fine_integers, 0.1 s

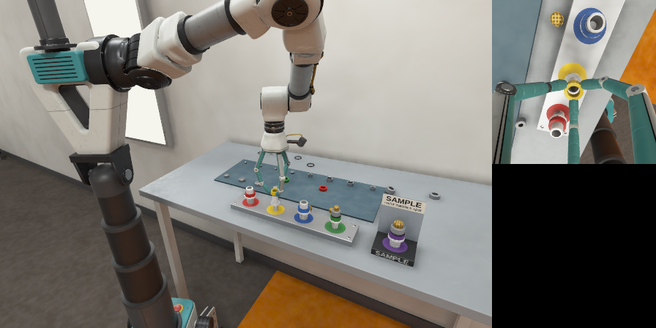R 129 -483 95, -2 1 -100, -82 58 3, 23, tips 0 -18 198, 15 9 198, -17 9 199. Base. Camera -649 -550 561, 89 18 -42, 16 -98 -8
12922,-48306,9492,14387,-27752,-360,2344,0,-1809,19791,1492,885,19836,-1658,913,19874,0,0,0

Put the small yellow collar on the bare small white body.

13017,-48225,9296,14385,-27756,-366,827,0,-186,19276,-916,-308,18838,1037,-580,18678,2,8,2
